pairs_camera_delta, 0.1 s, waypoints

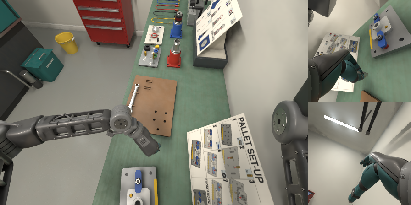R 199 -359 96, -13 -61 78, 5 -79 -61, 96, tips 15 -12 123, 21 106 124, 4 106 125, -13 107 122. L -3 192 581, 33 28 90, -54 -73 42, 0, tips 16 -37 125, 16 -55 126, 6 -44 68, -10 -41 60. Base. Head 6 60. Camera 1597, 0 -50 -87

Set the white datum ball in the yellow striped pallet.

R: position x=+0 y=+0 z=+0 index index_x=+0 index_y=+0 index_z=+0 ring ring_x=+0 ring_y=+0 ring_z=+0 | L: position x=+0 y=+0 z=+0 rotation rx=+0.0 ry=-0.1 rz=+0.0 grip=+1 thumb thumb_x=+0 thumb_y=-6 thumb_z=-2 index index_x=+1 index_y=+4 index_z=-1 middle middle_x=+0 middle_y=+0 middle_z=+0 ring ring_x=+0 ring_y=+0 ring_z=+0 | base forward=-5 left=+0 turn_left=+0.0
